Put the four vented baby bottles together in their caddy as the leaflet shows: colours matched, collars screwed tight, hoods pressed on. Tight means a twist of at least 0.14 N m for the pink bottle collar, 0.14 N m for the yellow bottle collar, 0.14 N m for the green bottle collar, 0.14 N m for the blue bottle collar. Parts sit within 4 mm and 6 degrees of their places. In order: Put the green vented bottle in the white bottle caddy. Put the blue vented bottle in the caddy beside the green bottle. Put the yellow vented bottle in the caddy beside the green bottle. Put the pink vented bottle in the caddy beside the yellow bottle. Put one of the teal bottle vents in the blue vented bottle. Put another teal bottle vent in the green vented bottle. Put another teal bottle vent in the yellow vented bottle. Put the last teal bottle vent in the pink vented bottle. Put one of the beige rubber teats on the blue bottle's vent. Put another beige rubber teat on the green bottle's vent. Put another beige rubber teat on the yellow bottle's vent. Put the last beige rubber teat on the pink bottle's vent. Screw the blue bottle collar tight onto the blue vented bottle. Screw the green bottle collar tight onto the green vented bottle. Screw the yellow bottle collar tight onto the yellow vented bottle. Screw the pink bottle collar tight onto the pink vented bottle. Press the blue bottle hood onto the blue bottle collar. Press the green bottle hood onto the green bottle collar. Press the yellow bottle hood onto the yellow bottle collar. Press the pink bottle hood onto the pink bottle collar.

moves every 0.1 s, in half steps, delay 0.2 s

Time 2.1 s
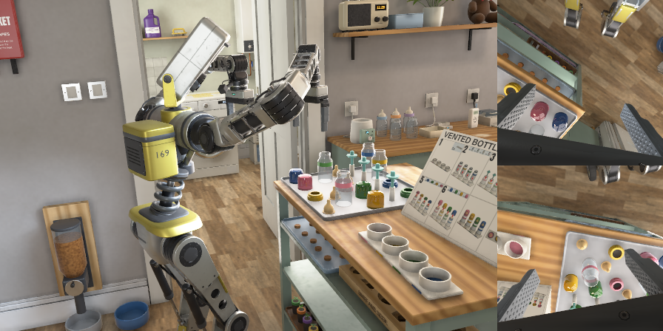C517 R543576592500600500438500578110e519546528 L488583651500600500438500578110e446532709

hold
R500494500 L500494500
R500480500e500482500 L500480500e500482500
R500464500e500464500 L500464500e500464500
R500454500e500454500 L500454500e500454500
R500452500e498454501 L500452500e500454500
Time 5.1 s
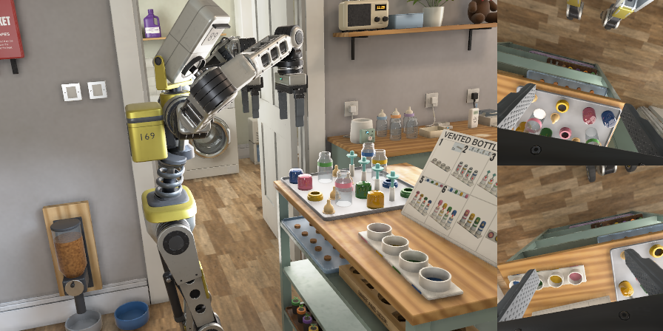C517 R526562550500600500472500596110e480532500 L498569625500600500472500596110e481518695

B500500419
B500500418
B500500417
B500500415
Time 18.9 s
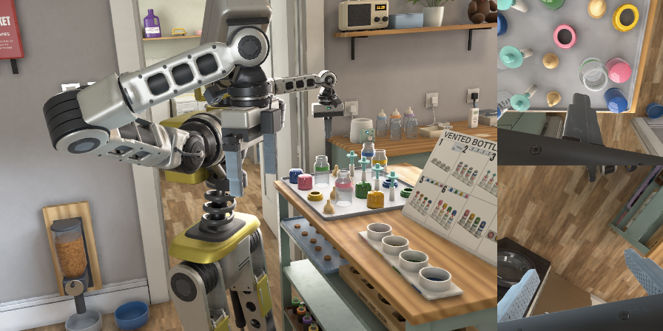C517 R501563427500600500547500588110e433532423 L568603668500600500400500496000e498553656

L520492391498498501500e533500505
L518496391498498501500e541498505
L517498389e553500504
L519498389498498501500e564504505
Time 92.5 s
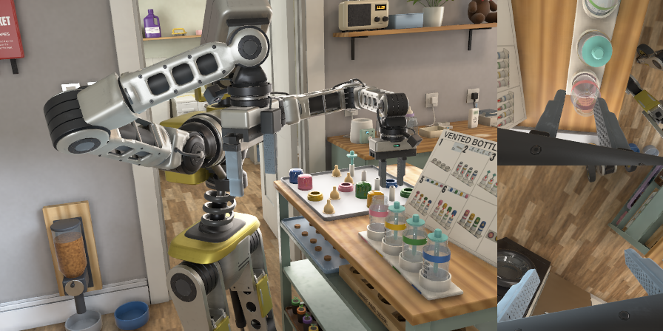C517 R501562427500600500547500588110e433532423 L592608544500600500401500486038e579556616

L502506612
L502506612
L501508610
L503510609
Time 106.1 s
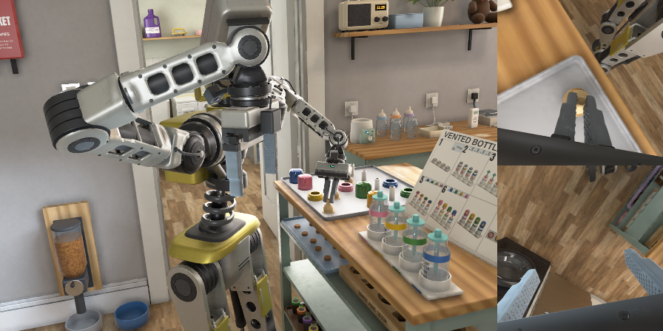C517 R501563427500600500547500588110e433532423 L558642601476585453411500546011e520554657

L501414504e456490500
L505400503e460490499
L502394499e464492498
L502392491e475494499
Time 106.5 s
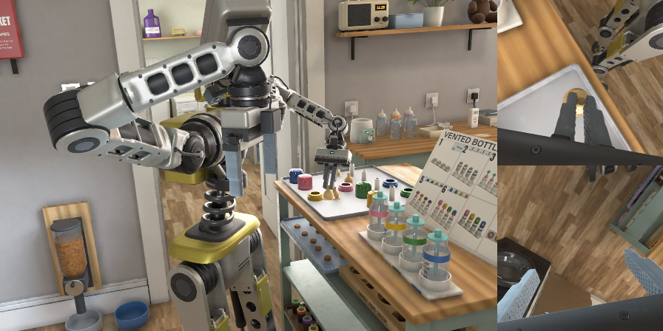C517 R501563427500600500547500588110e433532423 L558627602476585453411500546011e513552658

L508398477
L522408459498498501500
L534432437499490502500
L545458417499484502500
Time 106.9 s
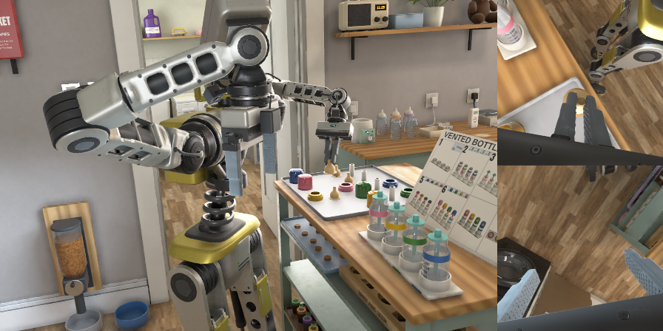C517 R501562427500600500547500588110e433532423 L560605599476585454411500546011e508551657

L555480406498484501500
L558492403498484499500
L558500401498484499500
L557502399500484500500
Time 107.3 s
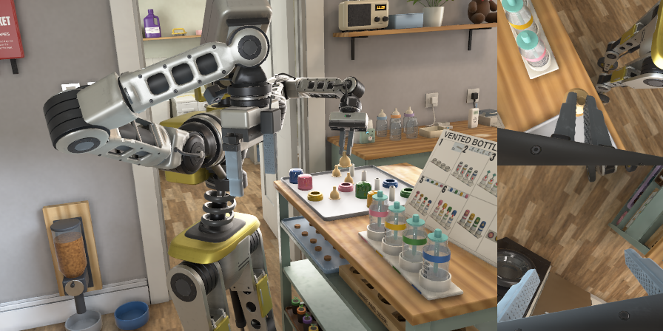C517 R501563427500600500547500588110e433532423 L570597581480585451407500537011e524553657

L557500399500484500500
L555498400499482498500
L549500399499482498500
L544500396498484499500
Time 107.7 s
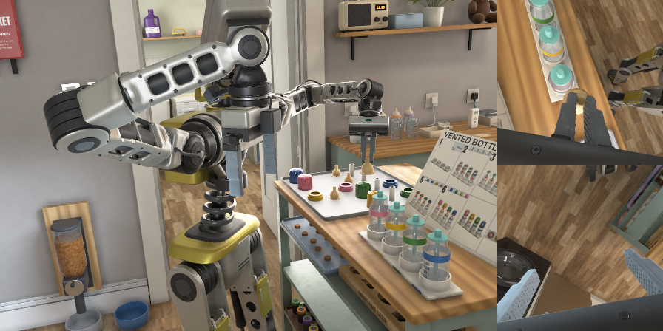C517 R501563427500600500547500588110e433532423 L582597560486585449403499526011e548559649

L541502393498484499500e582524421
L537502392500484500500
L530502392499484498500
L524506392499484498500
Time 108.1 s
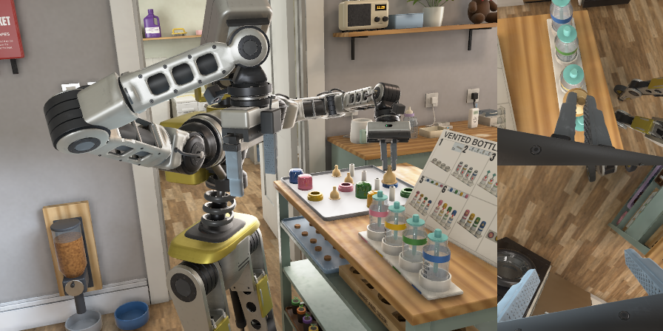C517 R501563427500600500547500588110e433532423 L591597538492585448401500514011e567567634

L523506394499484498500
L523504394499484498500
L520504391500484500500
L519504389500484500500
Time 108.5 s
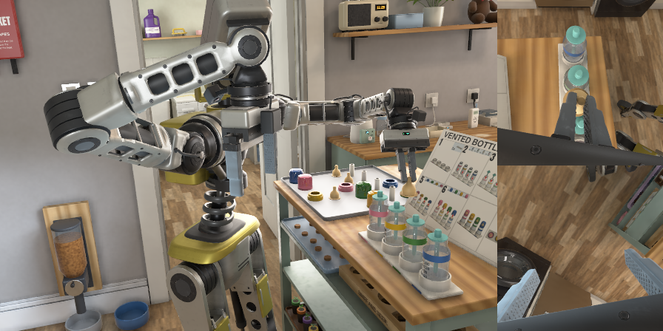C517 R501563427500600500547500588110e433532423 L596598515499585447400500502011e580570614

L519504389499484498500
L517506396499484498500
L514518422499488498500
L509528450499492498500
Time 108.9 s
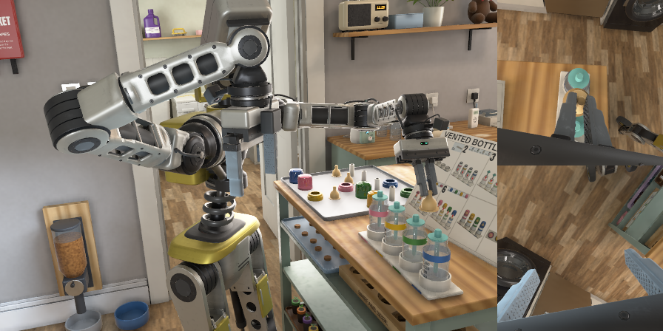C517 R501563427500600500547500588110e433532423 L600598491504585448400499491011e586570592

L506522476
hold
hold
hold
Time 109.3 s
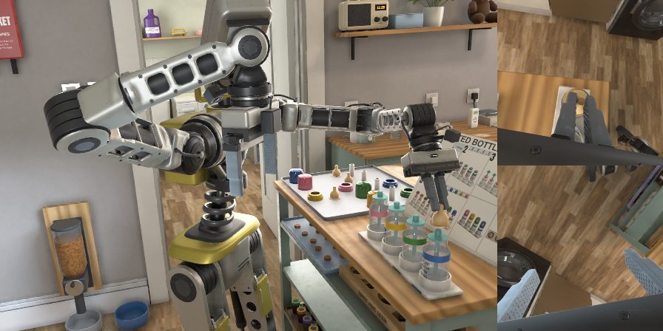C517 R501563427500600500547500588110e433532423 L601602482508585448401500486011e586571580

L499514502
L495526504
L495526504
L498518501
L500516500
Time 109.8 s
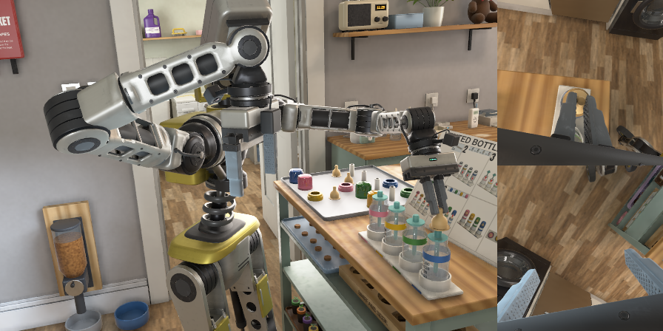C517 R501563427500600500547500588110e433532423 L601605482508585448401500486011e586572581

L500514500
L500512500
L498510501
hold
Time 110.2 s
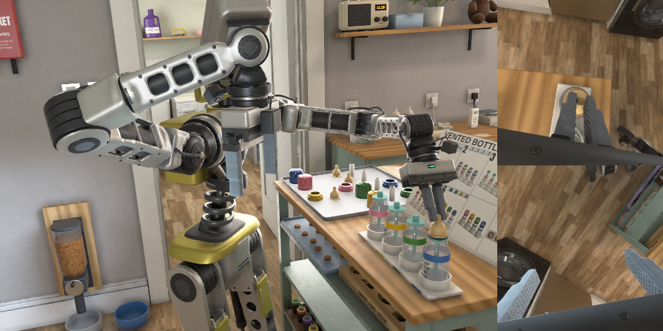C517 R501563427500600500547500588110e433532423 L600609482508585448401500486011e586574581

L500502500
hold
hold
L500500500500500500519
hold
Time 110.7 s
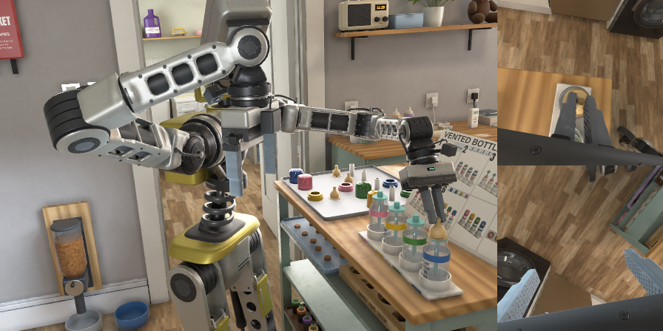C517 R501563427500600500547500588110e433532423 L600610482508585448401500486011e586575581

hold
hold
L500496500
L504472507
L507448519
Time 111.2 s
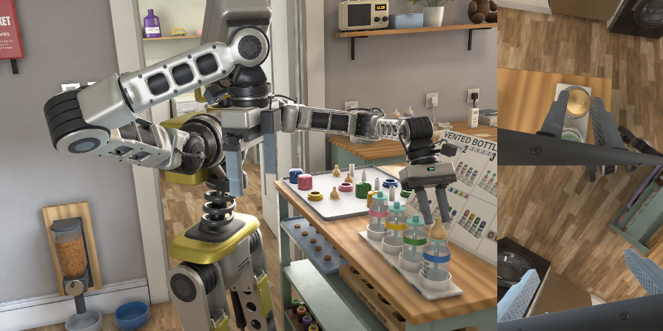C517 R501563427500600500547500588110e433532423 L600610482508585448401500486030e586575581

L516460551504500501500
L525488582509500502504e500484558
L530510600511500501500e495490572
L528520602511500501500
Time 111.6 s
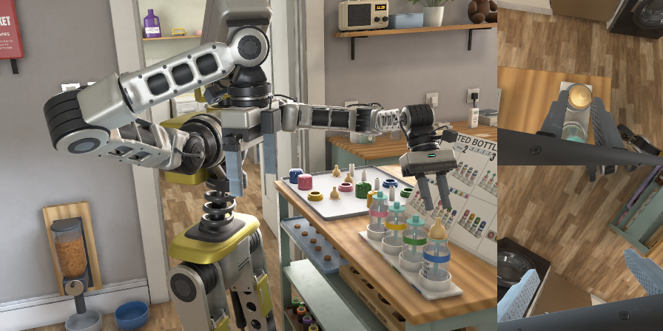C517 R501563427500600500547500588110e433532423 L602603487507586449401500486030e586571585

L526524601511500503500
L522520602511500503500
L515520606513500503500
L505522609513500501500
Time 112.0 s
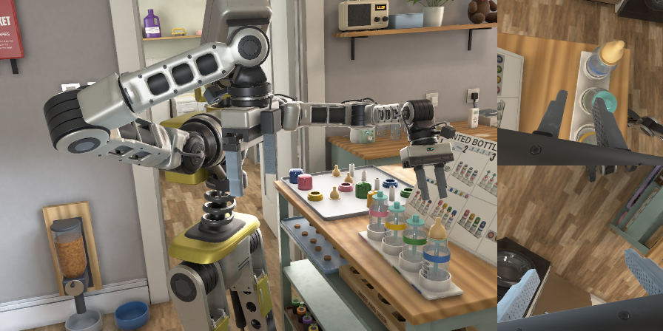C517 R501563427500600500547500588110e433532423 L608606509507589456401500486034e584570601

L497524609511500501500
L486526608511500503500
L482524607513500503500
L477522606513500503500
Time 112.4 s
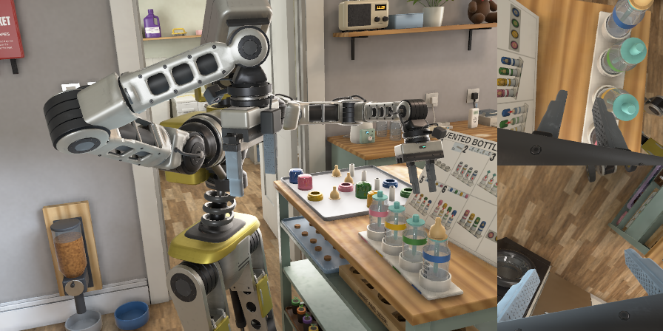C517 R501563427500600500547500588110e433532423 L610610529506592462401501486034e578570618

L469522604511500503500
L462524602511500501500
L459524601511500501500
L457522601511500503500
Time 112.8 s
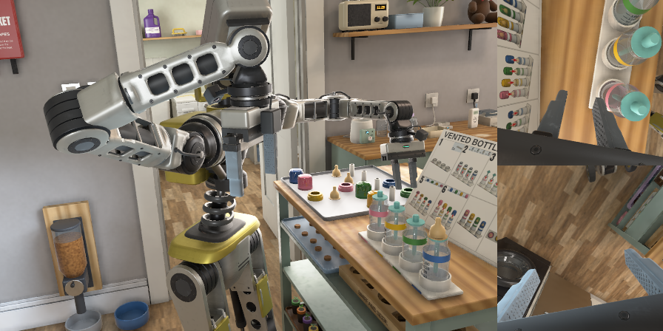C517 R501563427500600500547500588110e433532423 L605616555504596472401500485034e567568634

L455522600511500503500
L454524596511500503500
L450526597511500503500
L449526599511500501500e416468534
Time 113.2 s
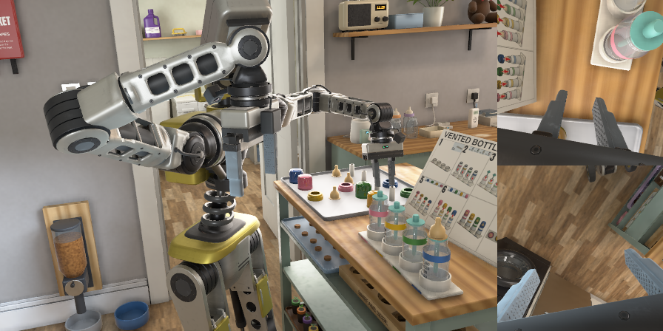C517 R501563427500600500547500588110e433532423 L595621577503598479401500485034e551562647

L451522599511500501500
L454518598511500501500
L454524596511500503500
L455528593511500503500
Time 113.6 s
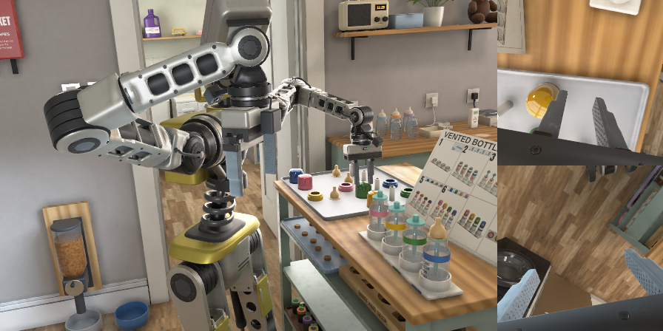C517 R501563427500600500547500588110e433532423 L585626598503599487401501485034e533555655

L455526593511500503500e438474503
L455522593511500501500e438478501
L462518579509500502500
L472514562508500500500
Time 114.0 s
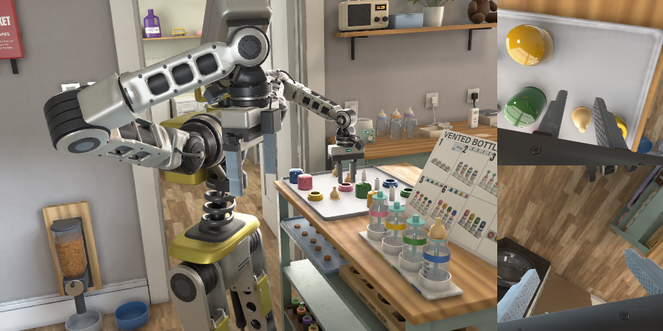C517 R501563427500600500547500588110e433532423 L576631616501600494401500486034e518548657

L485508535
hold
L500500500501500502500
hold
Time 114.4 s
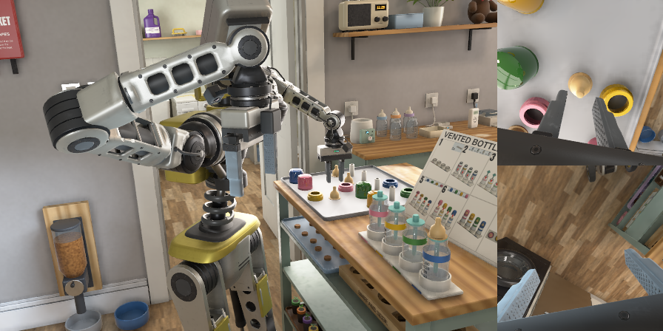C517 R501563427500600500547500588110e433532423 L569634632501600500401501486034e510544656

hold
L500520500
L499538502
L501538502
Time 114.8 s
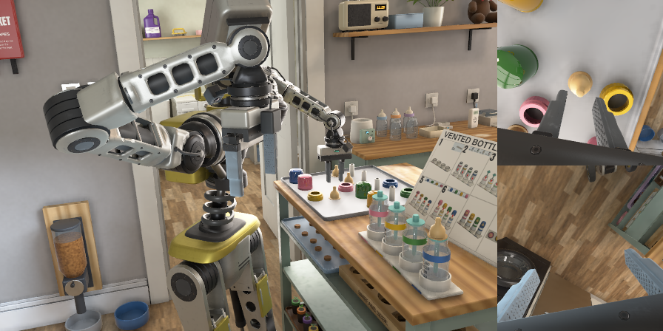C517 R501563427500600500547500588110e433532423 L569634633500600500401500486034e510544656

L501526498
L499514498
hold
L500500500
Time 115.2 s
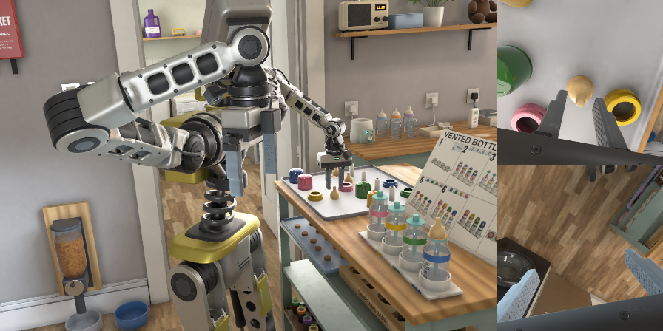C517 R501563427500600500547500588110e433532423 L569642633500600500401500486034e514545656

L500500500500500500466
hold
hold
hold
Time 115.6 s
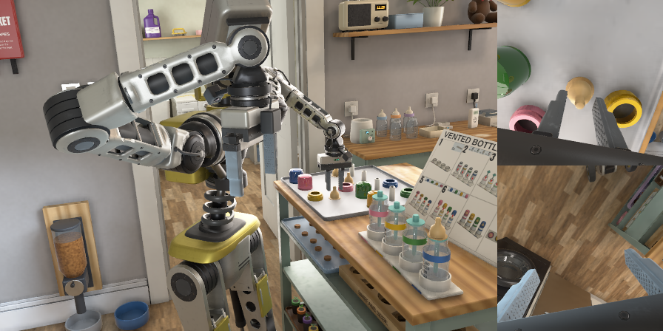C517 R501563427500600500547500588110e433532423 L569642633500600500401500486026e515545656

L501494498
L503470495
L507446488e479494498
L521438463e496504501
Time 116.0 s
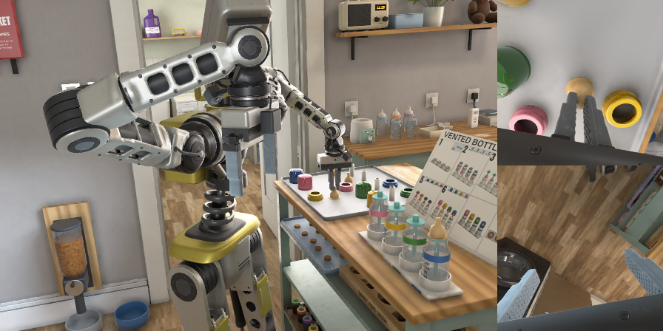C517 R501563427500600500547500588110e433532423 L569642632500600500401500486011e515545656

L536442434
L545458415
L545472409
L545478407
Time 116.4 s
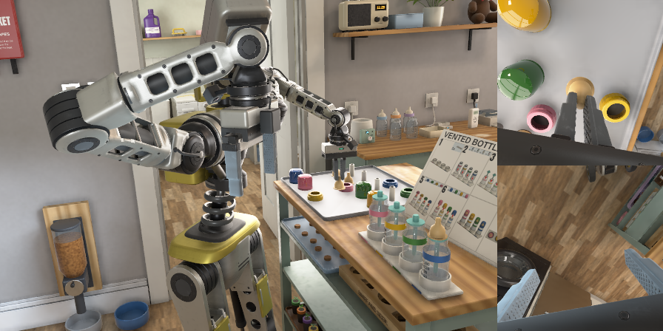C517 R501562427500600500547500588110e433532423 L573630625500600500401500486011e515546656

L545476409
L548476410
L548478410
L547478408
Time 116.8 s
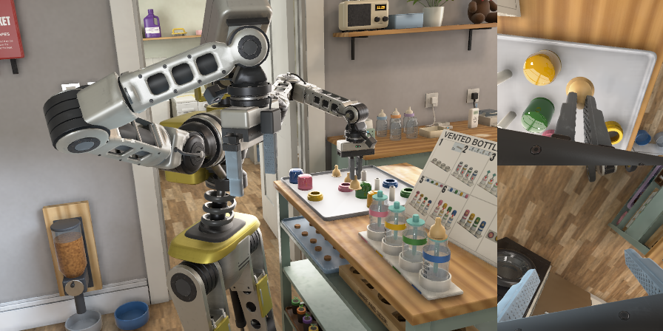C517 R501563427500600500547500588110e433532423 L583624605500600501401500486011e533553655

L546476411
L548476410
L549476408
L547474408e579522424
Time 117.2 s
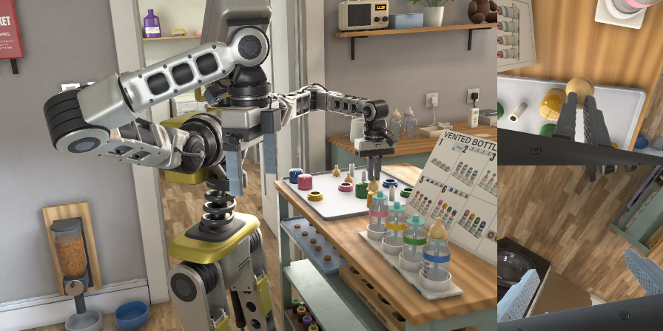C517 R501563427500600500547500588110e433532423 L593619585500600501401500486011e554563646

L543476409
L534474405
L522474399
L515474396
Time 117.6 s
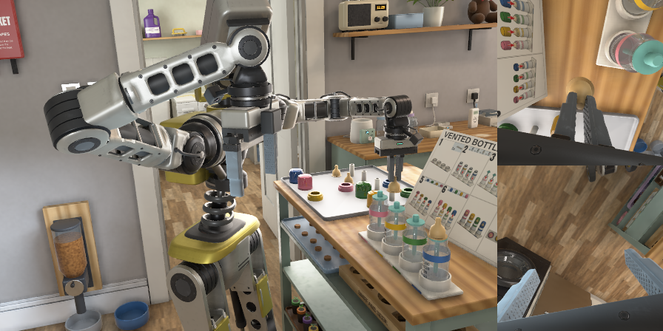C517 R501563427500600500547500588110e433532423 L602614568499600501401500486011e571569629

L507478398
L497478399e532484414
L485476400e525476418
L475478401e519468420
